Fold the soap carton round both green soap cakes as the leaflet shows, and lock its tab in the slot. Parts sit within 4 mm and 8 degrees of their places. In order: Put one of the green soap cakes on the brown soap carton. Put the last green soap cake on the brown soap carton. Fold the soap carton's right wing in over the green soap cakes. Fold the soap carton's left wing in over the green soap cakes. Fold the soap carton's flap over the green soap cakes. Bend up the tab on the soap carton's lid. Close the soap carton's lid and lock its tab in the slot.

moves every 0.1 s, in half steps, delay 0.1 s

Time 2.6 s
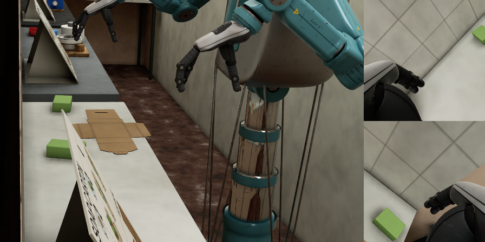C518 R437580700500600500401500484096t515488623i521606624m504606625e503556759 L516571537500600500599500516096t515512623i521394624m504394625e598559561

hold
B497498506
B491493520
B484488534
B482486537
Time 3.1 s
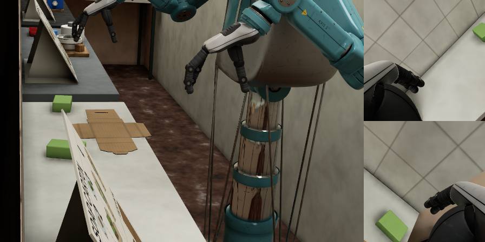C518 R437580697500600500402500480096t515488623i521606624m504606625e502556759 L523572537500600500598500520096t515512623i521394624m504394625e602559563

B487490527
hold
hold
hold
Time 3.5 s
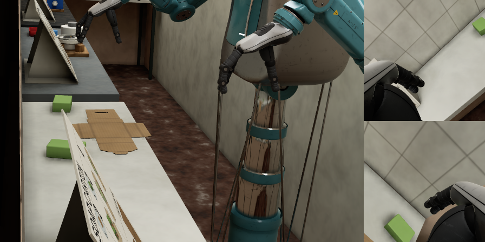C518 R440580693500600500404500473096t515488623i521606624m504606625e500556758 L537571539500600500596501527096t515512623i521394624m504394625e616559572

hold
hold
hold
hold
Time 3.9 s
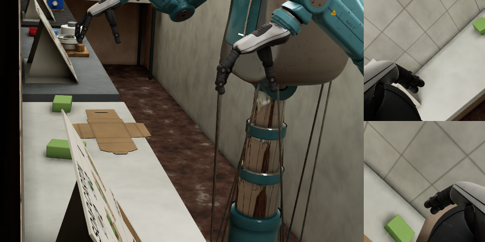C518 R440580693500600500404500474096t515488623i521606624m504606625e500556758 L536571539500600500596500526096t515512623i521394624m504394625e615559571

hold
hold
hold
R500508500e501510496 L500506500e503504499
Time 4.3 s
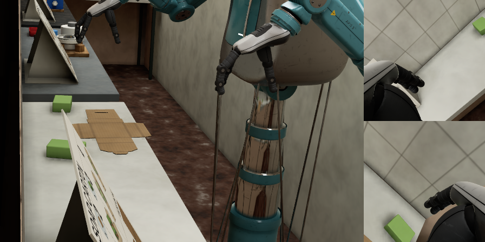C518 R440580693500600500404500474096t515488623i521606624m504606625e500556758 L536571539500600500596500526096t515512623i521394624m504394625e615559571

R500520500e505530493 L500520500e503516499
R500536500e504550489 L500536500e503530499
R498548499e506560489 L500548500e504540501
R498558499e508562490 L498558499e505542504
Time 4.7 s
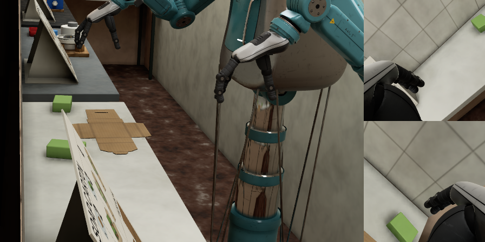C518 R440586693500600500404500474096t515488623i521606624m504606625e501562757 L536577539500600500596500526096t515512623i521394624m504394625e616562571

R501552498e505556491 L498552499e503542503
R501544498e503552492 L500546500e501540503
R500538500e500548494 L500540500e500538500
R499540502e500550494 L500538500e500538500
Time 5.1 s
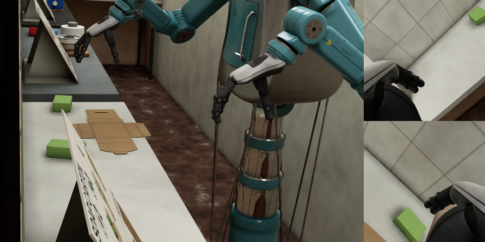C518 R440596693500600500404500474096t515488623i521606624m504606625e502575755 L536588539500600500596500526096t515512623i521394624m504394625e616571572

R500542500e500550494 L500538500e500538500
R500540500e501552492 L502540501e502538501
R500532500e497550490 L502534501e501536498
R500518500e497538490 L500520500e499526496
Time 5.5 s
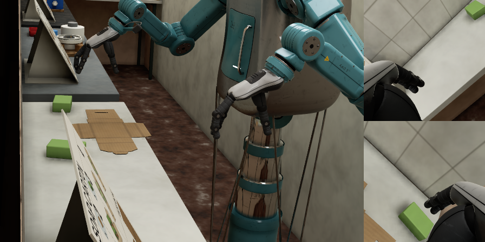C518 R440605693500600500404500473096t515488623i521606624m504606625e502585754 L536596539500600500596500526096t515512623i521394624m504394625e617579572

R500504500e498518493
hold
hold
hold
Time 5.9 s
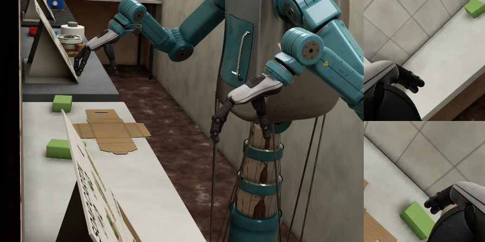C518 R440606693500600500404500474096t515488623i521606624m504606625e502590752 L536597539500600500596500526096t515512623i521394624m504394625e616582571

hold
R494502500501488503500 L481502510500502500500
R487502500503474503500 L458502523500506500500
R478504501503468503500 L431504537500508500500
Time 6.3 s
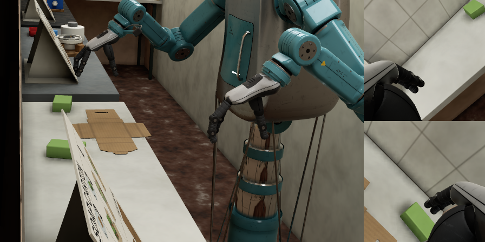C518 R439606693499600501405499468096t515488623i521606624m504606625e502590753 L533598540500600500597500525096t515512623i521394624m504394625e616582571

R472506501503468503500 L413506545500506500500
R470506502501468504500 L405508551500506500500
R470506502501468504500 L405508551500506500500
R470508502502468505500 L405508551499508502500
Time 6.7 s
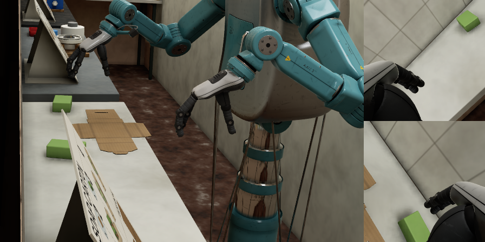C518 R433607693496600502416498446096t515488623i521606624m504606625e500587756 L515599550501600500598499520096t515512623i521394624m504394625e606581562

R470508500502468505500 L402510552501508503500
R472510501502470505500 L402510552501506503500e404508482
R472512501502470505500 L402510552499506502500e398520499
R472512501503468503500 L402512554501508503500
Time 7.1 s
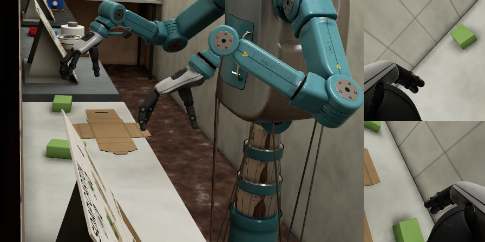C518 R427609693492600503430496428096t515488623i521606624m504606625e497583757 L495601561500600500599500516096t515512623i521394624m504394625e588580555

R472512501503468503500 L402514552502508501500
R472514501502468505500 L402516552502508501500
R474516501501468504500 L402516552499508502500
R476518502501468504500 L404518554499508502500
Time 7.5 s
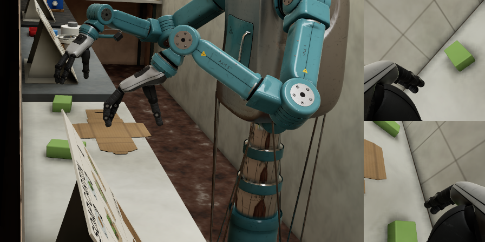C518 R421612693488599503449496414096t515488623i521606624m504606625e493580756 L475604572501600500599499510096t515512623i521394624m504394625e566584559

R477520500502468505500 L404522554499506502500
R478522501504468506500 L404526552501506503500
R480524501503468503500 L404528552501508503500
R485526501503470503500 L407534551502508501500
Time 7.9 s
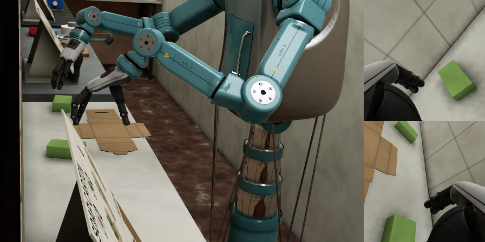C518 R416616694485599501471497404096t515488623i521606624m504606625e489578753 L455609583500600500600500506096t515512623i521394624m504394625e547586568

R487528500502470505500 L412540549500508500500
R494526500502468505500 L427546542499508502500
R496522501504468506500 L443550533499506502500
R499518502504468506500 L467546520501506503500
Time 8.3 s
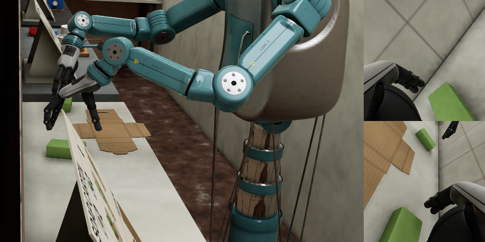C518 R414622694482598499494498400096t515488623i521606624m504606625e486575747 L438618592501600500600499500096t515512623i521394624m504394625e533583579

R499512502503470503500 L483536511501506503500
R500504500502482501500 L494522504
L497510503500502500500
R500500500
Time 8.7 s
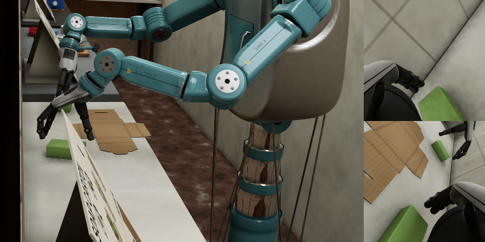C518 R413624694480598498511500401096t515488623i521606624m504606625e483573743 L435624594500600500600500497096t515512623i521394624m504394625e530583583

hold
R500502500
R500512500 L502510501
R501524503 L502522501
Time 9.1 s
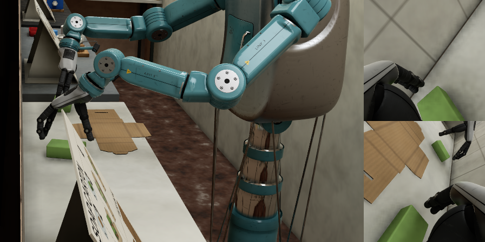C518 R413624694480598498511500401096t515488623i521606624m504606625e483573743 L434624594500600500600500497096t515512623i521394624m504394625e529583583

R499532502 L500532500500502500500
R500534500 L500536500
R500526500 L500528500
R500516500 L500516500
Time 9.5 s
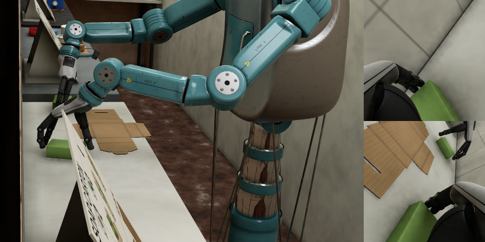C518 R413631694480598498511500401096t515488623i521606624m504606625e483574741 L435631594501600500600499496096t515512623i521394624m504394625e530584584

R500508500 L500506500
hold
hold
Rt500502501m500497500 Lt500498501m500503500
Rt500508501m500492500 Lt500492501m500508500
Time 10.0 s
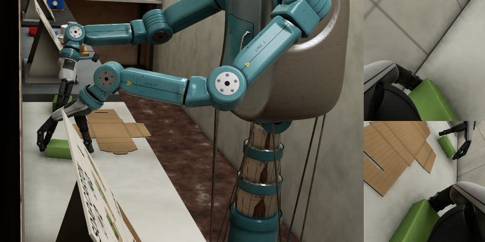C518 R413632694480598498511500401096t515488623i521606624m504606625e483574740 L435632594500600500600500496096t515512623i521394624m504394625e530585585

Rt500511501m500488500 Lt500489501m500512500
Rt500505501m500495500 Lt500493500m500505500
Ri500498500m500501500 Lt500499500i500501500m500500501
Rt500512502i500491503m500497500 L500500500t500489502i500509502m500504500
Rt500526502i500485504m500492500 Lt500476502i499515504m500509500
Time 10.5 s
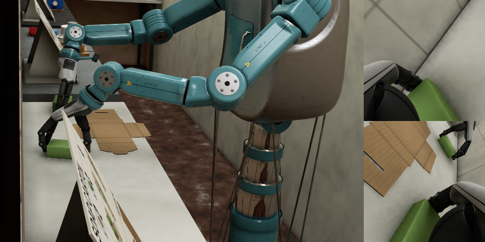C518 R413632694480598498511500401093t515494624i521606624m504599625e483574740 L435632594500600500600500496092t516504624i521394624m504401625e530585585

Rt501534500i499481504m500487500 Lt501467500i499519504m500512499
Rt501532500i499480504 Lm500512500
Rt501532499 Lt501467499i500520504m500513500
hold
Rm500488500
R500500500 L500500500
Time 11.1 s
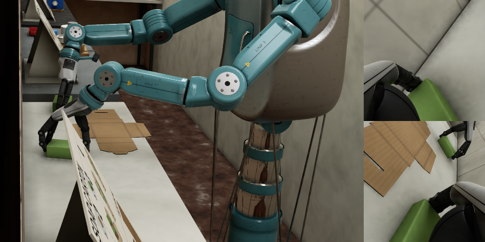C518 R413632694480598497511500401087t515498625i521602625m504598625e483574740 L435632594500600500600500496087t515502625i521397625m504403625e530585585

R500490500 L502488501500498500500
R503480499502502501500 L506472500500494500500
R507466492502514501500 L519452501500490500500
R514456486500528500500 L537440503500486500500
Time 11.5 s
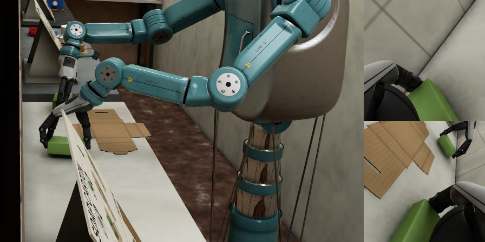C518 R414630694480598499509500400087t515498625i521602625m504598625e484574741 L436628594500600500600500499087t515503624i522398625m504403626e531585584

R523452477499536502500 L557442506500484500500
R532456469499538502500 L574450508500484500500
R542464462498538499500 L585464507501484498500
R543470458498538499500 L589476507501484498500
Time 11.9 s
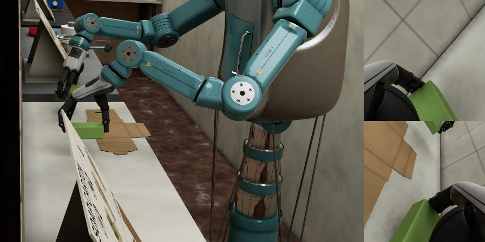C518 R419621688479598504483501401087t515498625i521602625m504598625e489579749 L449617595499600500600501510086t515502625i522400626m504403626e539589580

R545476457498538499500 L586488508499484497500
R545482457500538500500 L580498508499486497500t502466499i498517503
R546486455500538500500 L562508505501486498500
R546490455500540500500 L544514503500486500500
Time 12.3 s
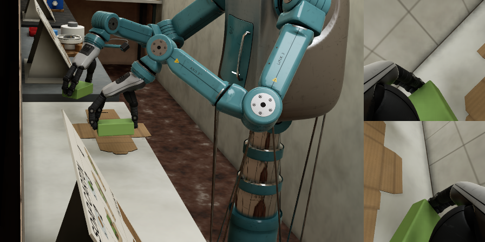C518 R429616680481598510457501410087t515498625i521602625m504598625e493583750 L466615597500600500598500521086t515502625i521400626m504403626e551594577

R546494455500540500500 L523512502500490500500
R546494455498538499500
R548498456498538499500 L499500502501500498500
R546500455500538500500
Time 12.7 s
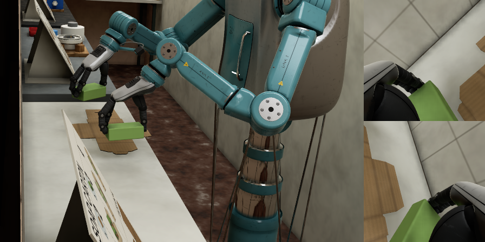C518 R439615670485598514433500426087t515498625i521602625m504598625e496589742 L470617597500600500596500527086t515502625i521400626m503403626e557596578

R546504455500538500500 L500498500
R545506457500538500500
R542510460502538501500
R536514464502538501500
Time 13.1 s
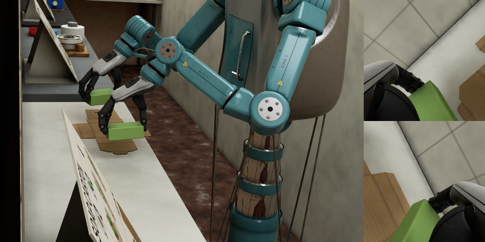C518 R448616661489598517415500448087t515498625i521602625m504598625e501594730 L470617597500600500596500526086t515502625i521400626m503403626e556596578

R527518474500538500500
R519518483500536500500i500483504
R509512493500522500500
R503504497500508500500 Li499516503m501513500
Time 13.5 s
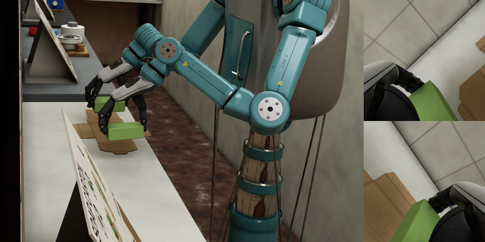C518 R454620656494598520404500472087t515498625i521603625m504598625e505596719 L470617597500600500596500526086t515502625i521400626m503403626e556596578

hold
hold
R501518498
R501540498500502500500
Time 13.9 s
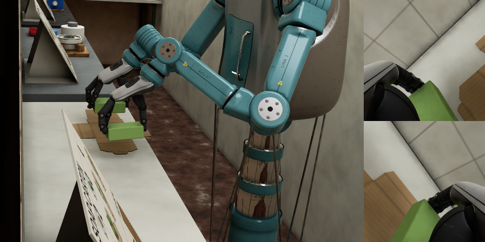C518 R454620656494598520404500474088t515498625i521603625m504598625e506596717 L470617597500600500596500526086t515502625i521400626m503403626e556596578

R501552498
R501548498
R500534500
R499520502t501524501i499487503m500491500e498500506
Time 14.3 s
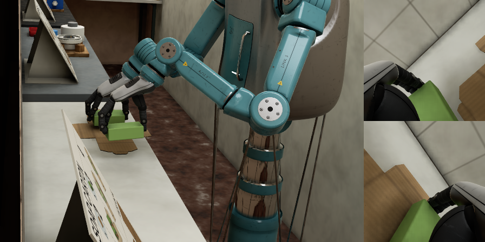C518 R454630656495598520403500475088t515498625i521603625m504598625e509598718 L470617597500600500596500526086t515502625i521400626m503403626e556596578

Rt500508501i500496501m500497500
Rt500499500i500501500m500501500
R500498500t500499500m500501500
Rt500499500i500501499m500502500
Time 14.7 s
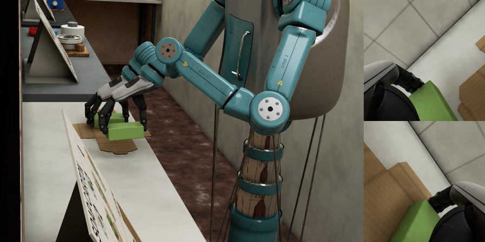C518 R454632656495598520403500475091t515495624i521605625m504599625e509598719 L470617597500600500596500526086t515502625i521400626m503403626e556596578

R500496500t500499500m500502500
R500494500t500494499i500501500m500506500
R500486500t500493499m500506500
R500476500 L499498504
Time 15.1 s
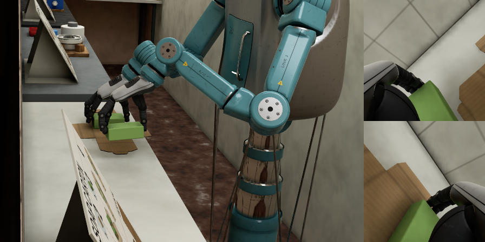C518 R454631656495598520403500475096t515491624i521606624m504604625e508598719 L470617597500600500596500526086t515502625i521400626m503403626e556596578

R495464502501498498500 L496498518501500503500i499515503
R488456509499492497500 L491498537505500504500
R474456514496480494500 L484498562507500505500
R460464515495472492500 L478496579504500506500
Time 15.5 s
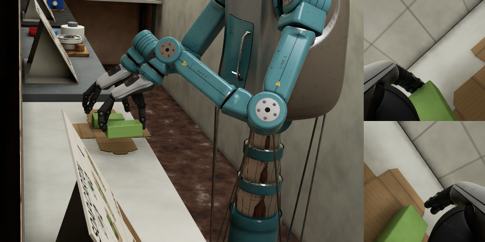C518 R452623657495598519405501470096t515488623i521606624m504606625e506597719 L469617603498600503596501526086t515502625i521399626m503403626e555597580

R448476515493468489500e450468539 L474498590504500506500
R442486513493466489500e446462542 L474502595507500505500
R440494512493466491500e456464533 L473506597507500505500e465500543
R442500509493466491500 L475514593505502504500e461488520
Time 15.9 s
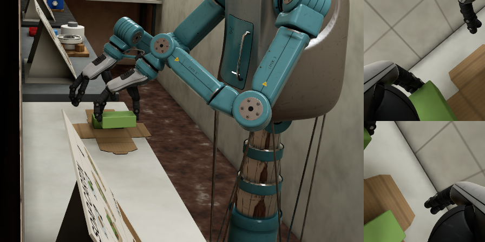C518 R441618660499599514415506448096t515488623i521606624m504606625e497591726 L463617622495600507596503526086t515502625i521399626m503403626e549599591

R447504506493466489500 L477530581503502503500e467488514
R452506504493466489500 L482544566503500503500e482498525
R460504505493466491500 L489548543e497506525
R471502502493468491500 L497546520
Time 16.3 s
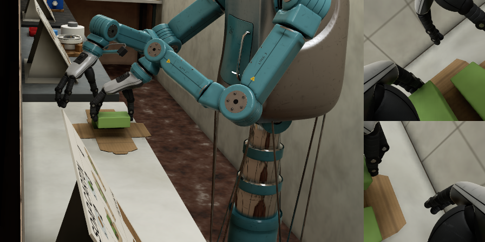C518 R430619661503599510431509428096t515488623i521606624m504606625e490584729 L459624638493599509596505526086t515502625i521399626m504403626e542598596

R485502501496480494500 L500534506
L500520500t501474501i500511503m501510500
R502500501 Lt500491501i500504501m500503500
Lt500501500i500499500m500499500
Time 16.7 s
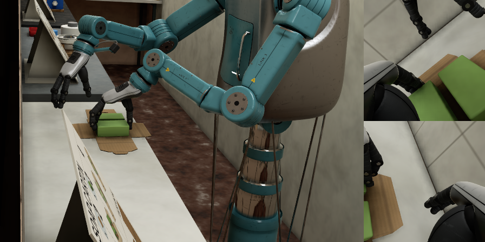C518 R428619661506600508441509420096t515488623i521606624m504606625e487581728 L458631640492599509596505526087t515503625i521399626m504403626e543599599

L500498500t500501500
Lt500501500m500498500
L500496500t500501501i500499500m500497500
L500492500t501504500i500498500m500493500
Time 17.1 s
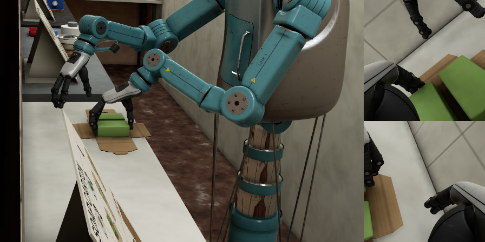C518 R428619661506600508440509420096t515488623i521606624m504606625e487581728 L458630640492599509596505526091t515506624i521398626m503401626e543599598

L502478501498502499500t501506499i500497499
L508464503496506499500
L527454508492514497500i500497499
L545456510489520496500
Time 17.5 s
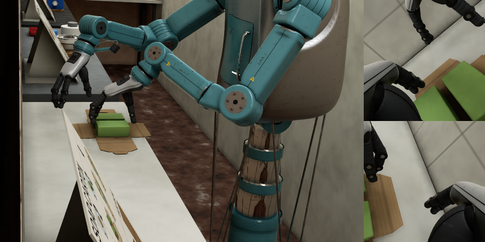C518 R428619661506600508440509420096t515488623i521606624m504606625e487581728 L460625640493599508597505523096t516511623i521396625m503394626e542598598

L548470513489524496500
L540490512489524496500
L523500506492516497500
hold
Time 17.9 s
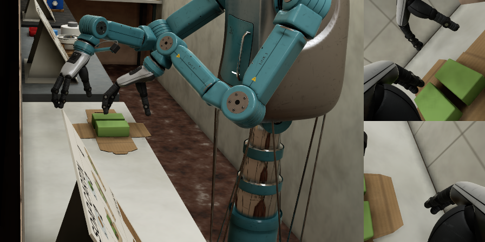C518 R428619661506600508440509420096t515488623i521606624m504606625e487581728 L469620642496600500600504506096t516512623i521394624m503394626e543598595

L502500501
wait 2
Ri499500500m500493500
Ri497500500m500467494
Ri496500500m501445473
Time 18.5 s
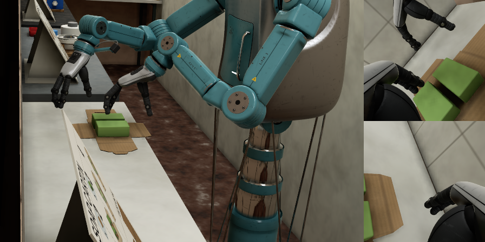C518 R428619661506600508440509420096t515488623i520606624m504601625e487581728 L469620642496600500600504505096t516512623i521394624m503394626e544598594

Ri496500500m502451457
Rm501474462
hold
Rm501498493
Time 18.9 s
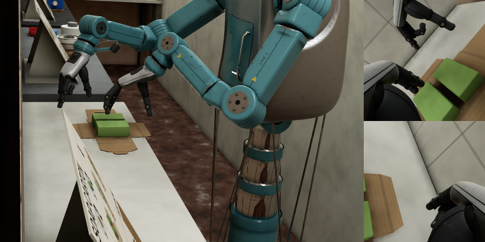C518 R428619661506600508440509420072t515488623i516605624m506545582e487581728 L469620642496600500600504505096t516512623i521394624m503394626e544598594

Rm500499494
hold
Rm500500497 Li499500500m501506500
Li498500500m501531494
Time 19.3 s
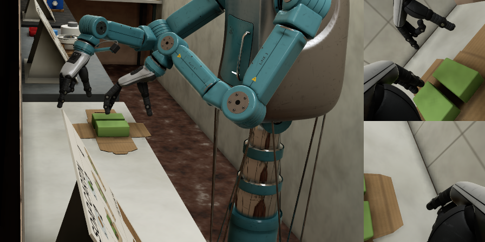C518 R428619661506600508440509420072t515488623i516605624m506543575e487581728 L469620642496600500600504505096t516512623i521394624m503395626e544598594

Li496500500m501554474
Li496500500m502549456
Li497500500m503527461
Li498500500
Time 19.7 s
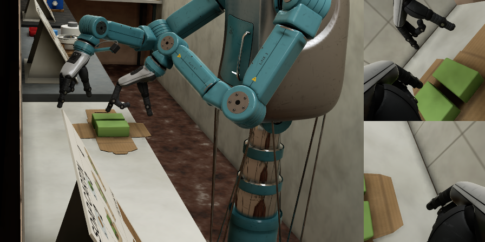C518 R428619661506600508440509420072t515488623i516605624m506543574e487581728 L469620642496600500600504505074t516512623i517395624m506452591e544598594

Lm500502493
Lm500501494
R498500499t500503501i499492502 Lt500498501i500502501
R494500494500498500500t500508502i499487502 L508500503500504500500t500492501i500508501
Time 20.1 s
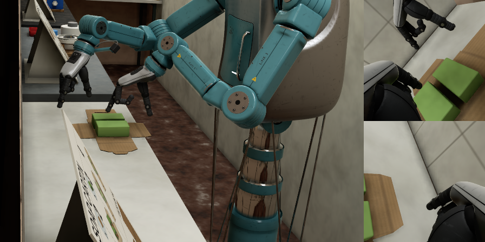C518 R428619661506600508440509420072t515488623i516605624m506543574e487581728 L469620642496600500600504505071t516512623i515395624m506456576e544598594

R491500484500496500500t500511501i499485497 L514500507499510502500t500488501i500511501
R493504472500494500500t500512500i500489494 L523504513499512502500t500487501i500512500e511500487
R497510461500494500500t500509498i500490487 L527510518501512503500i500513491
R504518455501496498500t500509493i501489486 L530518524501512503500i500513485
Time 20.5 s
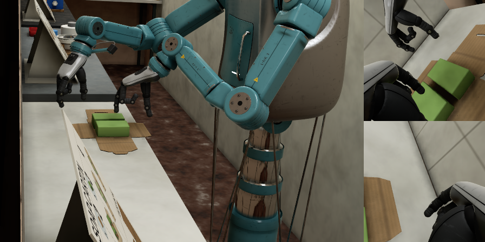C518 R426620657506600508443509418049t515501624i515586621m506543574e486579725 L473620644495600500600505499050t516498627i515409625m506457574e545598593

R511522453503496499500t501512485i502489489 L527524525501512503500t500499497i501511484
R513526454502496501500t501511485i501495495 L525530524501512503500t500495493i501509491
R513530458500496500500t500510489 L522534521499512502500t500490486i501503497
R512534462500496500500t499501499i500498499 L517538517499512502500t500490484i500504500
